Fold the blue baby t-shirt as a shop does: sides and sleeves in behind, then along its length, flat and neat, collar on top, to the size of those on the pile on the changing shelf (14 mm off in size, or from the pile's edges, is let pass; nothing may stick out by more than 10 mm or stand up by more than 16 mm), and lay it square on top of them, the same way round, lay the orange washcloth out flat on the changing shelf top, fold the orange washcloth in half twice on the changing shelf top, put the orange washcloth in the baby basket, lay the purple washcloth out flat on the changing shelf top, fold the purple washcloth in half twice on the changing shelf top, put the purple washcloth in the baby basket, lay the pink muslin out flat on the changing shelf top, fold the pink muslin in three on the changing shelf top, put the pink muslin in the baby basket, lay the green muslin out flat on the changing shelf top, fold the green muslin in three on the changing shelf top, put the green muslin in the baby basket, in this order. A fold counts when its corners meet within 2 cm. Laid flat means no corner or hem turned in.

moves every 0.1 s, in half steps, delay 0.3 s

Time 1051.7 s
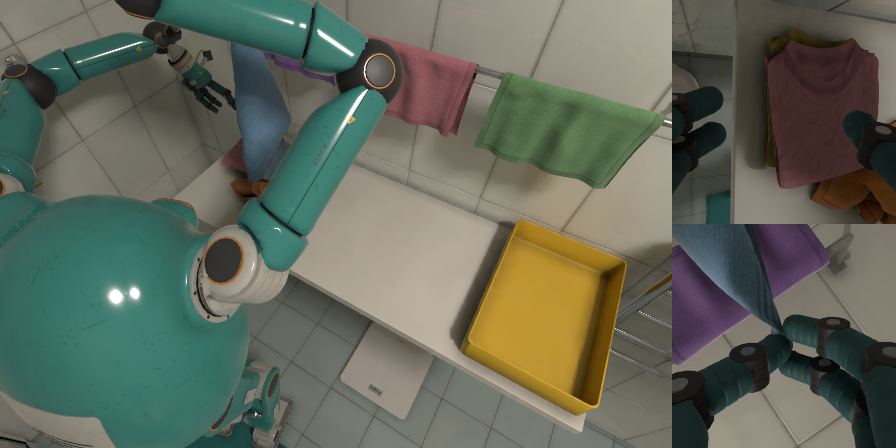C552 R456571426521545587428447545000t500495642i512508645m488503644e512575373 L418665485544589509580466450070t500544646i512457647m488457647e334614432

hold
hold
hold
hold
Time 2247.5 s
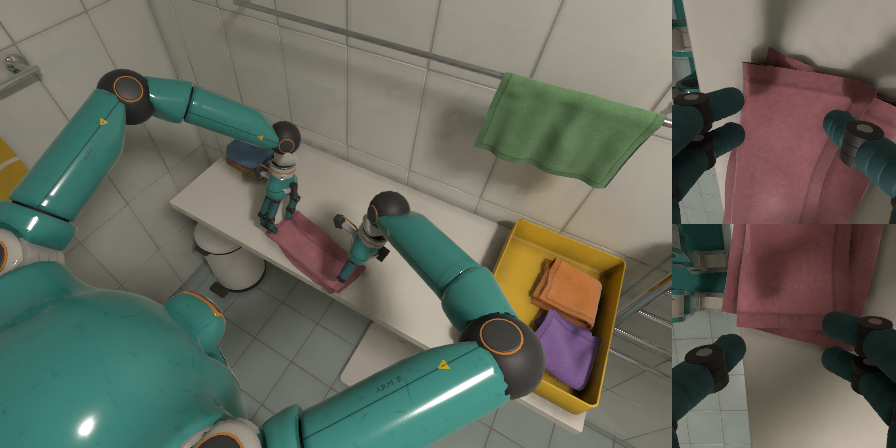C552 R507685361473596509553507584044t500469646i512530647m488530647e547612288 L462690400485597480557525578046t500532646i512469647m488469647e407597396

hold
hold
hold
L507508502506506495500t500501500i500499500m500499500
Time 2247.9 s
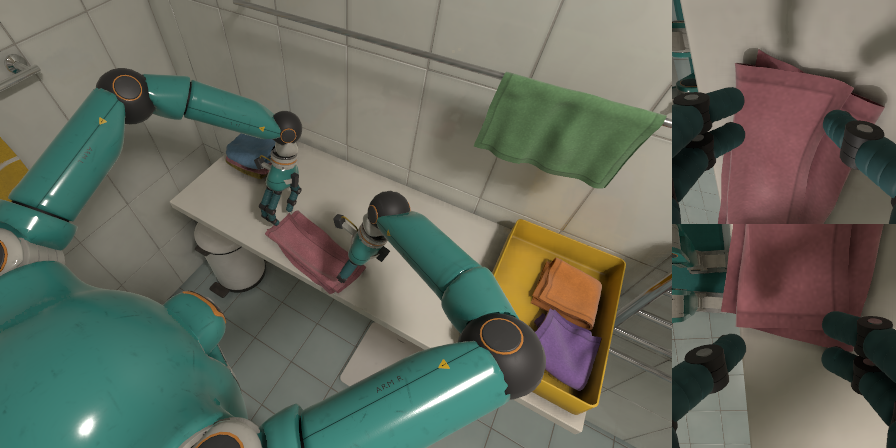C552 R507685361473596509553507584044t500469646i512530647m488530647e547612288 L463687403485597479557526578046t500532646i512469647m488469647e407597396

L512516506511512488500t500502500i500498500m500498500
L513518507514514486500t500502500
L513516507516514488500t500503500i500497500m500497500
L513516507516514488500
L513518507516512488500
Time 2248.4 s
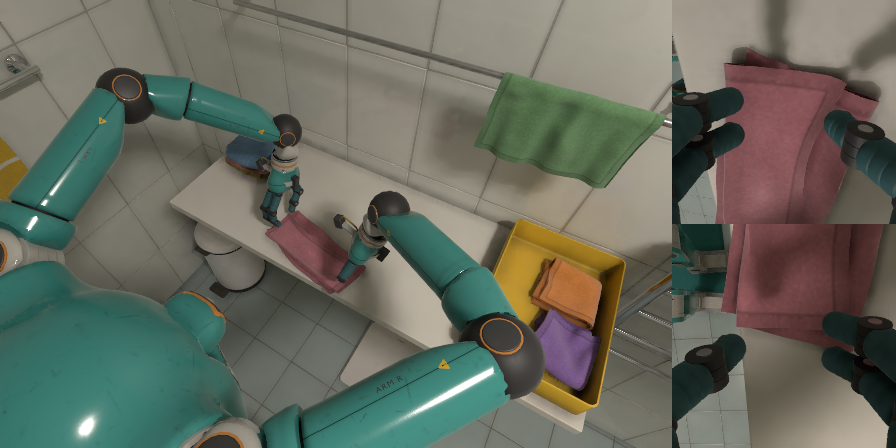C552 R507685361473596509553507584044t500469646i512530647m488530647e547612288 L465689404489598485562518576048t500533646i512468647m488468647e407596396

L509516505509508493500
L504514502
L500512500502500499500
L498512501
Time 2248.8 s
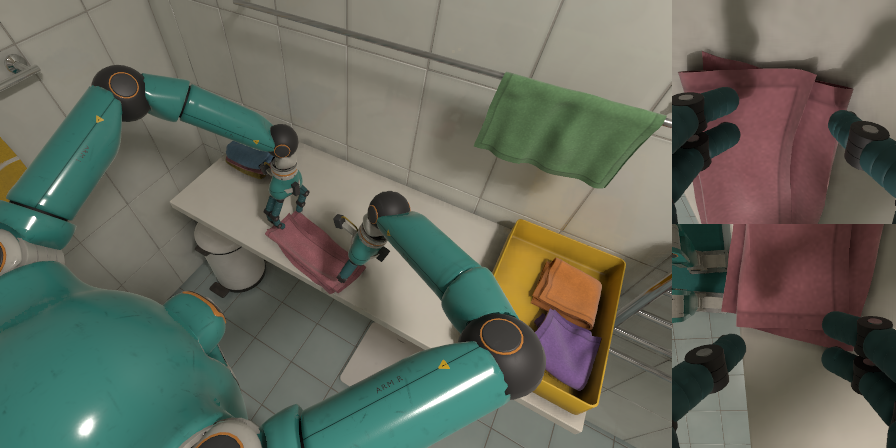C552 R507685361473596509553507584044t500469646i512530647m488530647e547612288 L468693406496600496569505572053t500535646i512466647m488466647e407595396

L498510501
L500508500
L502506499
L502506499t500499500i500501500m500501500
